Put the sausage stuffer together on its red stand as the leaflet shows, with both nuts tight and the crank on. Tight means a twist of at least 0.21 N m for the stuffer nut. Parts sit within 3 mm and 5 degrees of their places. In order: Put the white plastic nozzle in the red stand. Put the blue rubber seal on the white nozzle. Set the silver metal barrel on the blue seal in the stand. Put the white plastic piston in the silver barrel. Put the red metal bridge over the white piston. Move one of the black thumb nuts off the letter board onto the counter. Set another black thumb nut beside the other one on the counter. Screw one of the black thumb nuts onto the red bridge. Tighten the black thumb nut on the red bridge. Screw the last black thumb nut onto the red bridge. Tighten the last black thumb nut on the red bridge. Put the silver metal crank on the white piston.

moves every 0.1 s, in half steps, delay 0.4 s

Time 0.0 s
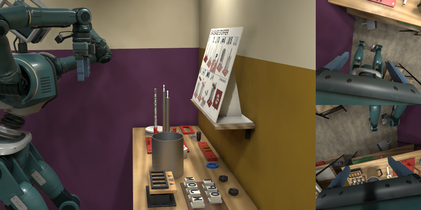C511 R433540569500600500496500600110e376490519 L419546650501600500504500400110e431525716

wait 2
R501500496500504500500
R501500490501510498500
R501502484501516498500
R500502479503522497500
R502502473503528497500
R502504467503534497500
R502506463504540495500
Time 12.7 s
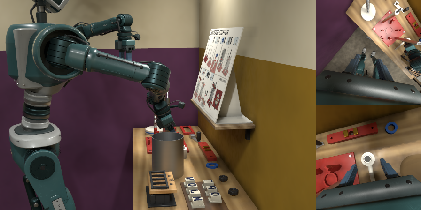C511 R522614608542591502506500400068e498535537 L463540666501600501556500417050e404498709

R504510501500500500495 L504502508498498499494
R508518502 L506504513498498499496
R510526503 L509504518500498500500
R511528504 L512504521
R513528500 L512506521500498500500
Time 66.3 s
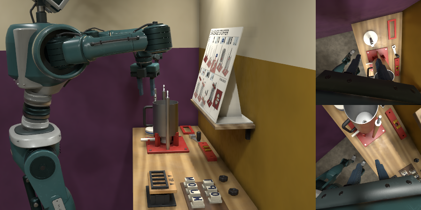C511 R490563607507599516592499462040e500504526 L494553700500600500593500464045e419505701

R512510475504528493500 L507520511500484500500
R514512475506528494500 L506520508500484500500
R516512476506528494500 L506522506500484500500
R518512478504528493500 L505526504500484500500
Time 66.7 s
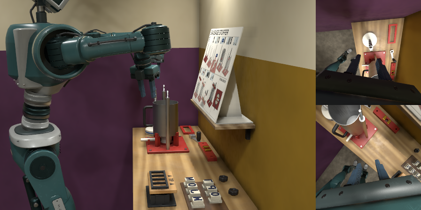C511 R492564601514597518582498443040e498504519 L496558702501600500597499476045e421507700

R519514479504528493500 L503530503500484500500
R519516479506530494500e495504484 L501534503500484500500
R518516478506530494500 L502538501500484500500
R519516479506528494500 L502538501500484500500
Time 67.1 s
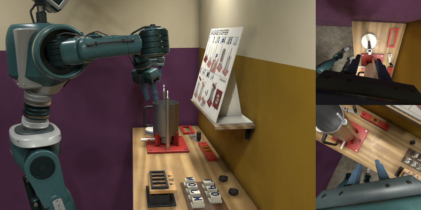C511 R495566596523596518568497426040e497506513 L498563703501600500599499488045e423509699

R521520480504528493500 L503534503500486500500
R521520481504526493500 L501528503500490500500
R518516483504522493500 L502518501
R514512488504516495500 L500508500500498500500
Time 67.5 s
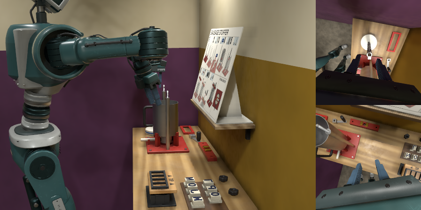C511 R499570591532593516549498413040e496507510 L498571704500600500600500501045e423513698

R508508494503510499500
R505504497
hold
hold
